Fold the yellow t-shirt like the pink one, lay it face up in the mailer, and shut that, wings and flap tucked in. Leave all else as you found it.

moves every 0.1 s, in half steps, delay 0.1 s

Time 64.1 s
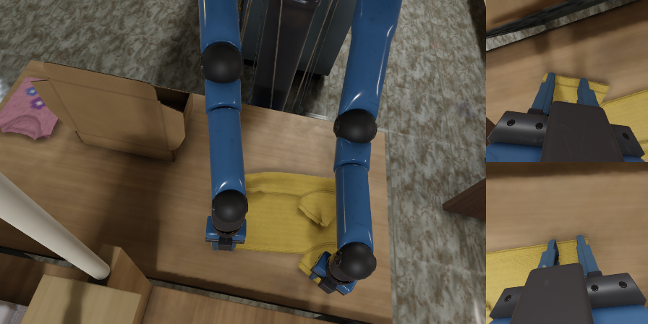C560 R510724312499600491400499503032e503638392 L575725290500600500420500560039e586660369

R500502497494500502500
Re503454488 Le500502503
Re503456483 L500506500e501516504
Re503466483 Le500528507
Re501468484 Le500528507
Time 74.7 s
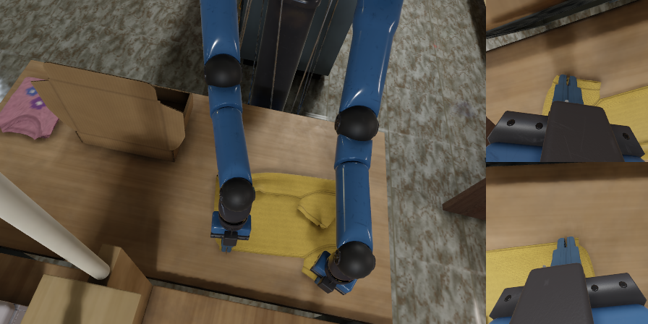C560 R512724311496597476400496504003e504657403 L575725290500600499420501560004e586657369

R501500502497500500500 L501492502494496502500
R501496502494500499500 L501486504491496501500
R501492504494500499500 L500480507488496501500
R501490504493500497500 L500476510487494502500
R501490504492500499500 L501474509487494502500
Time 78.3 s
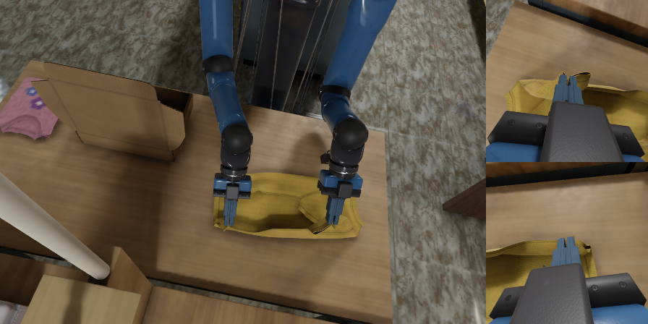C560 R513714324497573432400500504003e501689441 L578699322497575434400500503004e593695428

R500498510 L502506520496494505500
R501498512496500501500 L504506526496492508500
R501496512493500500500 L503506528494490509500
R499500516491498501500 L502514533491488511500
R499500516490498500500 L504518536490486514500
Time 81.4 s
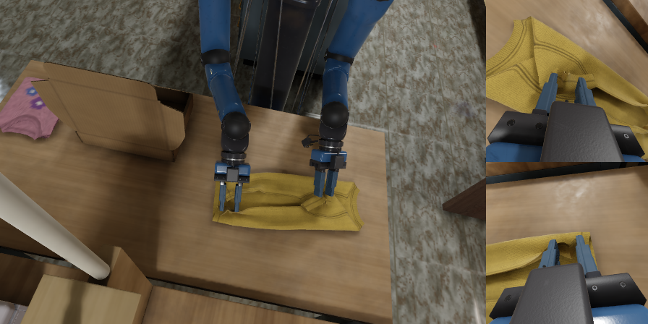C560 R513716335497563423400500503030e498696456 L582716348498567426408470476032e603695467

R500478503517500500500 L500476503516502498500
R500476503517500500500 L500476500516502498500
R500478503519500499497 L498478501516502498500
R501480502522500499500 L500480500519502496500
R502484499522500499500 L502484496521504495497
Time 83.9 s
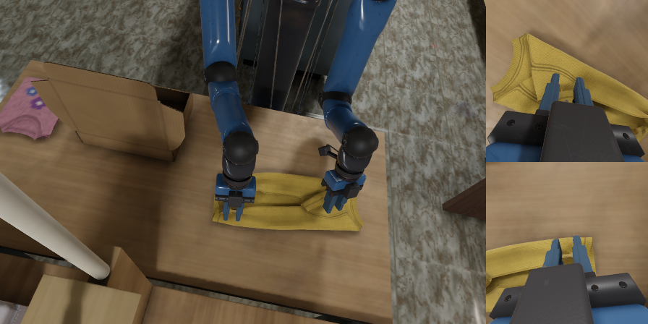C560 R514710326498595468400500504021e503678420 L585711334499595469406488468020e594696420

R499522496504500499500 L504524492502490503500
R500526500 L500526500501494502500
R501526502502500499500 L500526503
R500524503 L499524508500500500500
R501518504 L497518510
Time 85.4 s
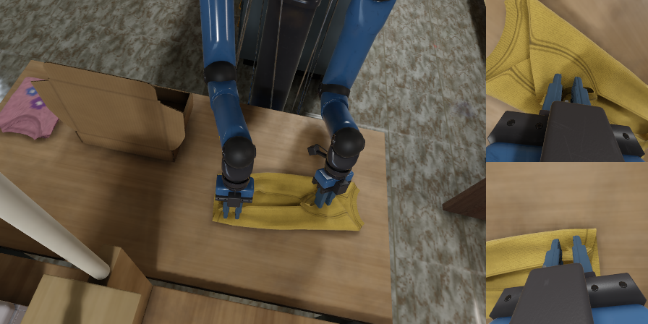C560 R515719332499596470400501504021e502682426 L581720344499595470409487462020e595698433

R501502519 L488500531
R500504520 L486500532
R500504517 L488500531
R500504514500500500497 L490498527
R501502512500500500509 L492498520
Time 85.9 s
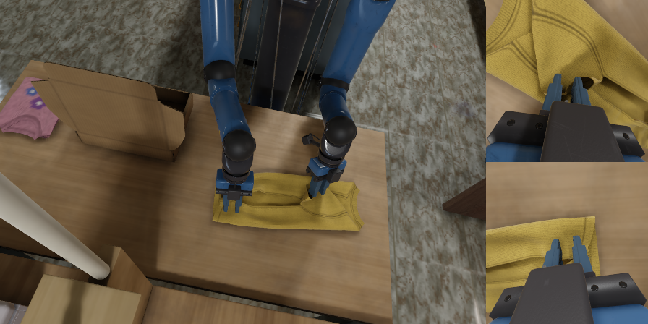C560 R515720338499596470400501504021e502686431 L578720354499595470409487462020e596698442

R501500509 L495500513
R502494503 L499494508
R500486500 L499484506502504499500
R500474500 L500474503
R500464500 L500466500500504500500
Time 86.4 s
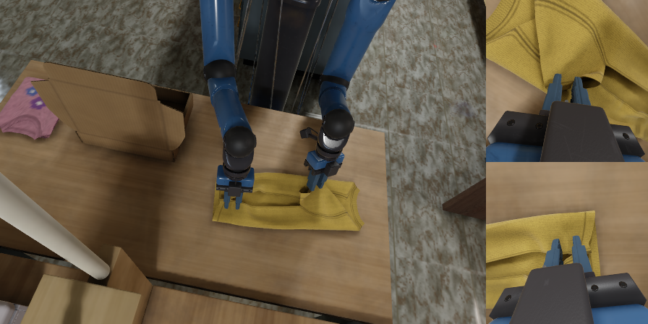C560 R515718339499596470400500504020e502686432 L576718357499596471408488463020e596698442

R500456500 L500458500499504498500
R500456500 L501456502499504498500
R500472500 L501472502
R500490500 L500492500
hold
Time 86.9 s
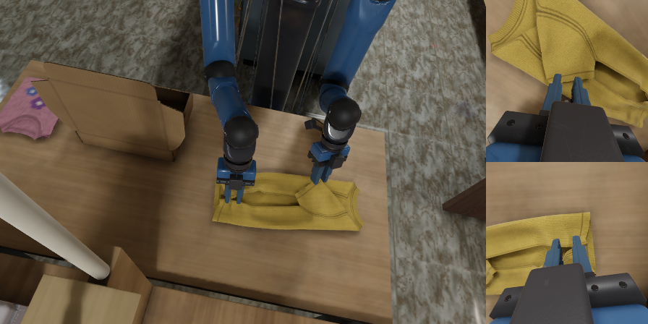C560 R515709339499596470400501504020e503684429 L577709357498595470407488466020e595698438

hold
hold
R500496500
R500492500e500494500 L500500500e501494502
R500488500e501488502 Le502486506
R498484501e500482503 Le503482510
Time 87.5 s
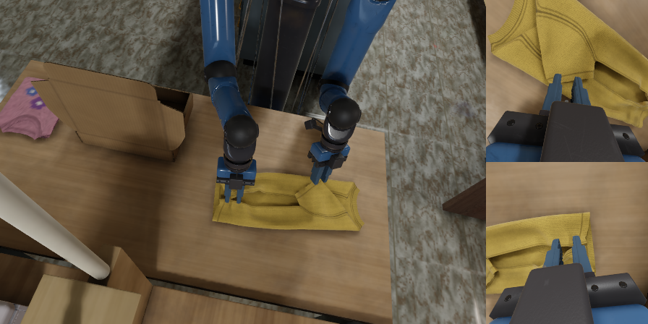C560 R515708339499596470400501504020e503683429 L577709357499595470407488466020e595697438

R500480503e500480503 Le504480512
R501476502e500476500 L501502502e503476515
R500472500e500472500 Le504472517
R500468500e500468500 Le504468517
R500466500e500464500 Le504464517
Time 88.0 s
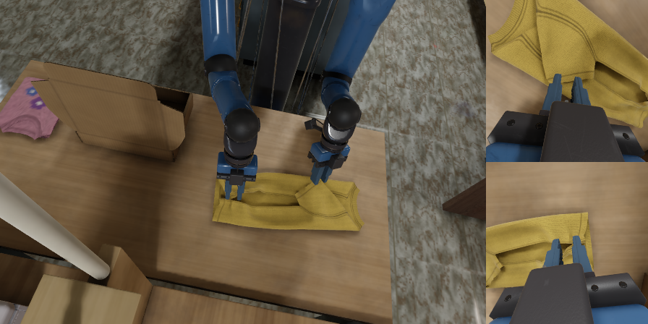C560 R515701339499596470400500504020e503676429 L577709357499596470407488466020e596690442

R500462500e500462500 Le504462517
R500460500e500462500 Le504460517
R500458500e500460500 L500500500500500500500e503460515
R500458500e500460500 Le503460515
R500458500e500460500 Le505460514
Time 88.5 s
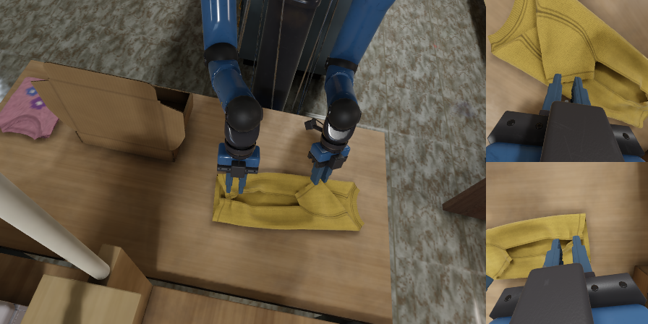C560 R515690339499596470400501504020e503665429 L577709357499596471407488466020e597679447

R500456500e500460500 Le504460512
R501456502e502460499 Le504460512
R501456502e500460500 Le503460510
R500458500e500460500 Le501460509
R500460500e500460500 Le503460508
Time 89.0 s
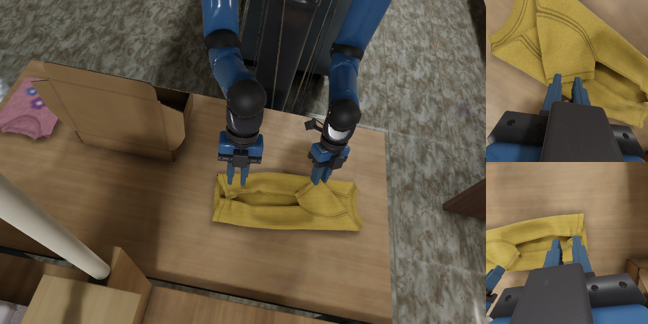C560 R515678339499596470400501504020e503654428 L577709357499596471407488466020e598668450

R500464500e501462502 Le502460506
R500466500e500462503 Le502460506
R498468501e500462503 L500498503e501460504
R498472501e500466503 Le501462504
R500476500e500472503 L500498500e501472502
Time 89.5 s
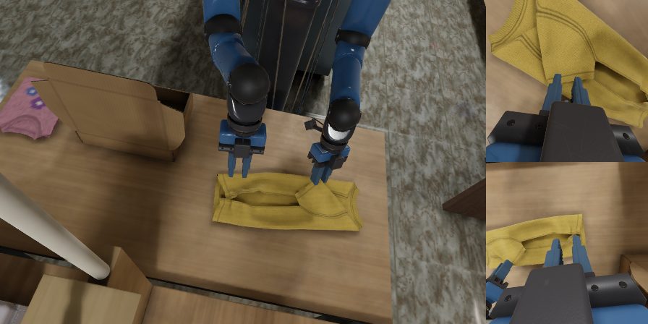C560 R515668339499596471400500504020e502643429 L577709357499596471407488466020e599657451

R500480500e500480500 Le500480500
R500484500e500486500 Le500486500
R500488500e500490500
R500492500e500494500
hold
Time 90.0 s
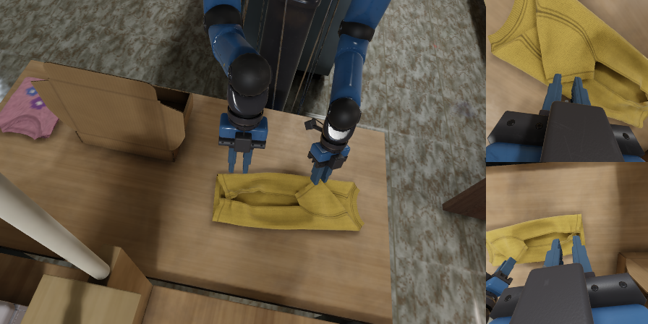C560 R515664339499596471400500504020e502639429 L577709357499596471407488466020e599653451

hold
R495504513502506499500 L508498497503504500503
R488508528503512498500 L516498491506508498507
R484512536503516498500 L522498489506508498500
R482516537504516499503 L523498488506508498512
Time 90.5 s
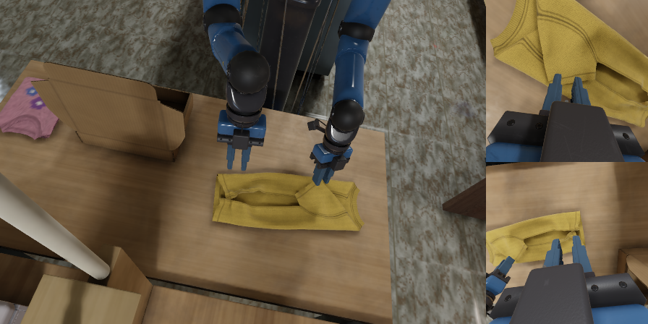C560 R514665342499596472400501508020e502641431 L578709356498596473406489468020e598653450

R480516544506518498500 L523498488508510497500
R477518551507522495504 L527498486509512496506
R474522556507526495500 L531498485512514496500
R473524561508528497500 L531498485512514496507
R470528568509530496500 L530498483512516496500
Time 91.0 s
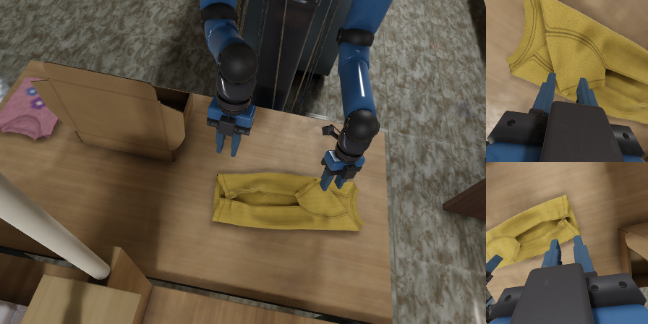C560 R508670355497597477404503528024e499646441 L586709352498598481403494478037e596653443

R468528572508532494503 L530500483514516495506
R466530576508534494500 L528500487514516495500
R467530578509534496500 L525500490512516496500
R467530578511534495500 L522502489509512499500
R468528575509534496503 L517504490506508498500
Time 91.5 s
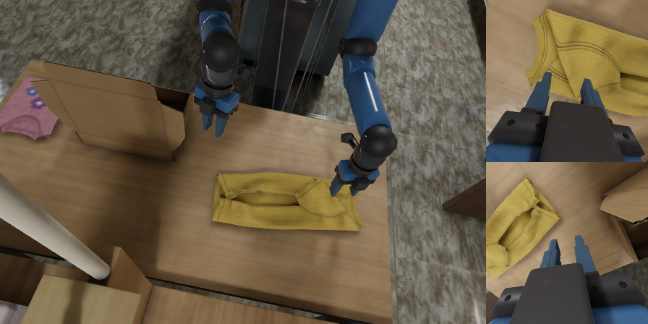C560 R498679378496599487419504559027e495652460 L594709348500600494400499494050e596653430

R470526571509532496500 L516508491504506499500
R473524566509528496500 L514510492503506500500
R475522557507526495500 L510510493502506499500
R477520551505524497500 L508512494503506498500
R481518546506520498500 L507512495
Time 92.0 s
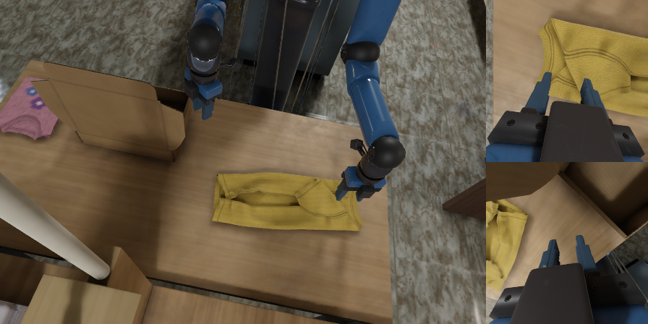C560 R490686396498600495440503580030e494653475 L598712346500600498400500500050e597652426

R483516542506518498503 L506510498503504500500
R484514536506516498500 L504508499
R488510528503512498500 L502508499502502499500
R493506517502508499500
hold
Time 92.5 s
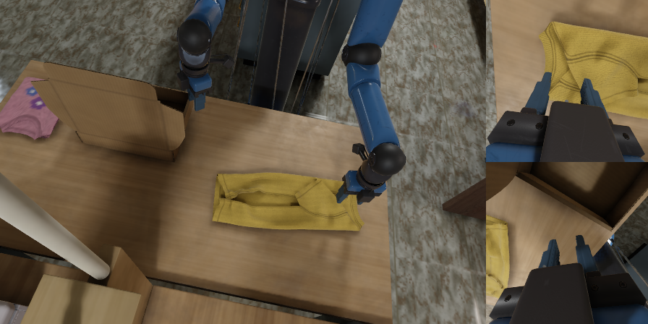C560 R486690405500600499452500588030e495653482 L599715345500600500400500503050e597652424

hold
hold
hold
hold
L501504502500500503500
L501508502
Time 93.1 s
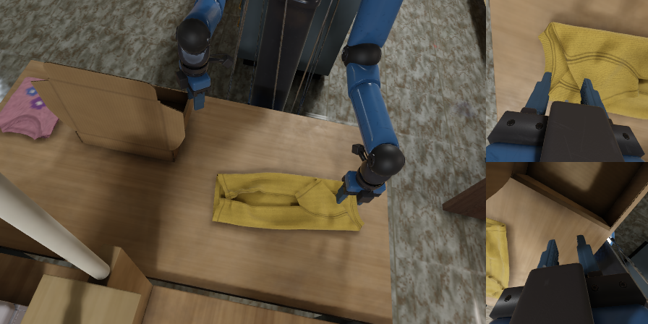C560 R486690406500600500453500588033e495653482 L599715345500600500400500503050e597652425

L503514500500500503500
L502516499501500504497
L503518498501500504500
L504520499500500503500
L503520500500500503500
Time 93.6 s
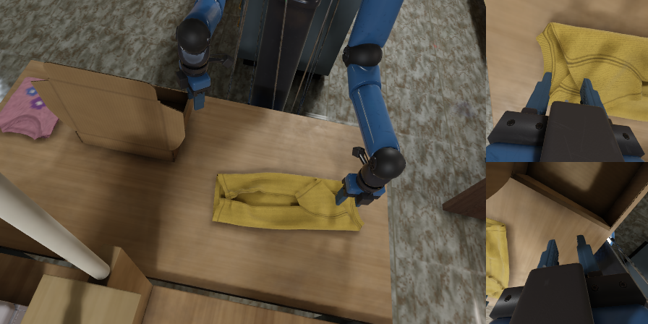C560 R486690406500600500453500588033e495653482 L600719345497600500400497503047e597651424

L503518500499500506500
L502512499
L502510499
hold
hold
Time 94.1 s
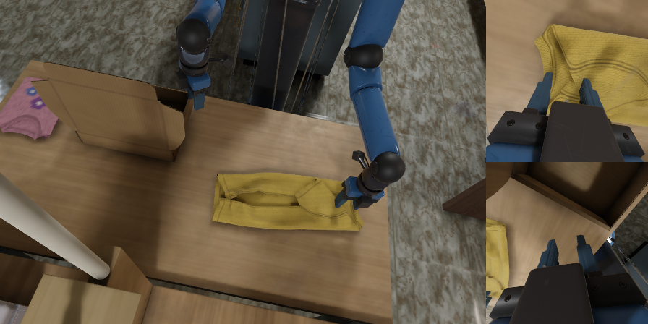C560 R486690406500600500453500588033e495653482 L600723345494600500400494503047e598651423

hold
hold
L500502500
L500504500
hold
L500502500500500500497
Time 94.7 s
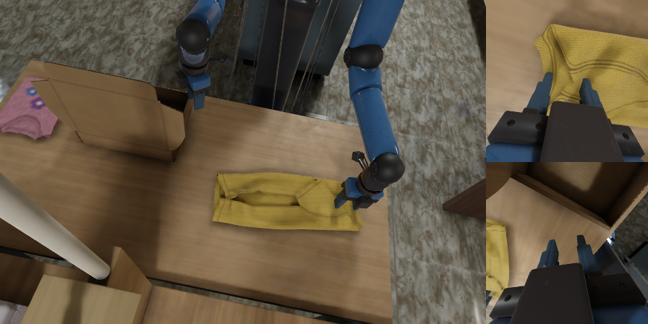C560 R486690406500600500453500588033e495653482 L600724345494600500400494503047e598651423

L500504500500500500496
L500504500500500500509
hold
hold
L500504500500500500500
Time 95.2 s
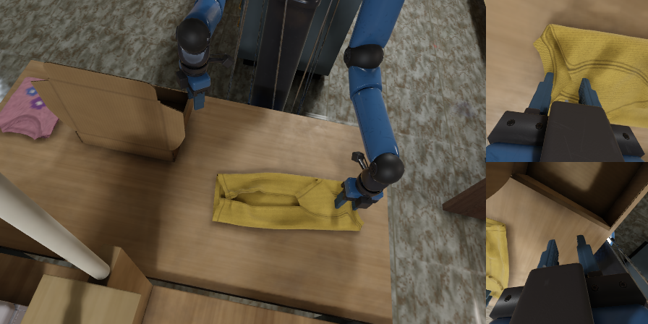C560 R486690406500600500453500588033e495653482 L600724345494600500400494503043e598651423

hold
L500504500
L500506500
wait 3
L500506500500500500495
L498506501
L496504501501500502492
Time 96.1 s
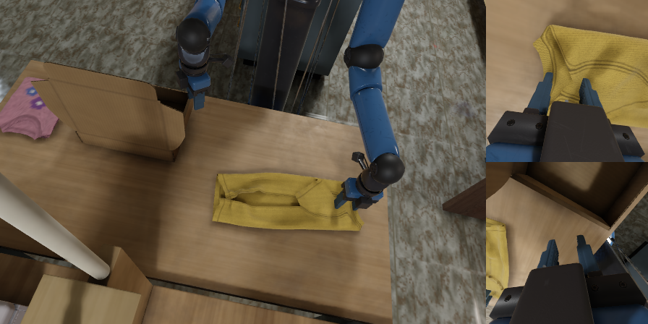C560 R486690406500600500453500588033e495653482 L600724345493600500400493504046e598651423

L493504500
L494506502501500502493
L496506501
L497506502500500500497
L494506502501500502500
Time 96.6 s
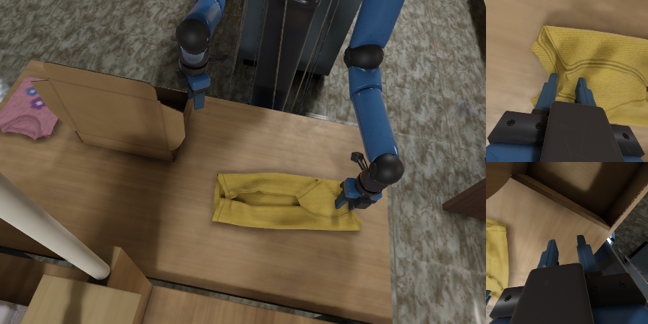C560 R486690406500600500453500588033e495653482 L599724345492600500400492504029e598651423

L496506501501500502495
L496506501
L495506503501500502496
L494506502
L496506501501500502496
